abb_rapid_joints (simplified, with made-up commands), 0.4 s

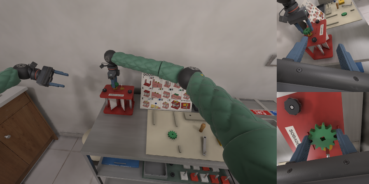R joints 83 18 -82 72 81 -93 -20, 935 7 1086, 0 0 -100, 96 -29 0, 57. L joints 75 56 -75 82 152 -73 62, 853 301 1198, -11 -95 -31, -79 27 -55, 65. Torso joints 789. Base. Camera 154 -13 1564, 79 -16 -59, -20 -98 1
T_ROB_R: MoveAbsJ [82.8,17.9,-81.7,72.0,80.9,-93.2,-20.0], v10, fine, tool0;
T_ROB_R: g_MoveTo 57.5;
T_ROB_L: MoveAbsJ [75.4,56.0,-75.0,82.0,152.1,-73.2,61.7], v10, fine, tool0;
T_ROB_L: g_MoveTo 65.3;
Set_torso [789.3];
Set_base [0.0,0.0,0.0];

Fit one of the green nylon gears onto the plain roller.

T_ROB_R: MoveAbsJ [82.7,17.8,-81.7,71.9,80.8,-93.1,-20.1], v10, fine, tool0;
T_ROB_R: g_MoveTo 47.5;
